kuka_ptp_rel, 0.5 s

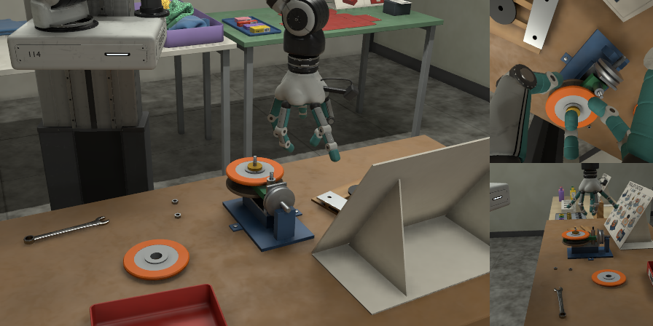R joints -59 45 86 0 48 141, 374 525 181, 0 0 -100, 14 -99 0, 44, tips 0 -30 147, 113 -37 129, 18 24 146, -18 25 146, -110 -36 132. Torso joints 861. Camera 1439 381 664, -89 3 -45, 3 100 1

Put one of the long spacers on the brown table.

PTP_REL {A1 4.73, A2 -1.28, A3 6.12, A4 0.14, A5 -4.75, A6 -2.30}
GRIP(33.9)
SET_thumb({thumb_x 0.0, thumb_y 4.2, thumb_z 0.2})
SET_index({index_x -0.2, index_y 0.3, index_z 0.2})
SET_middle({middle_x -3.3, middle_y -3.6, middle_z 0.9})
SET_ring({ring_x 2.8, ring_y -3.7, ring_z 0.7})
SET_little({little_x -0.1, little_y -0.1, little_z 0.0})
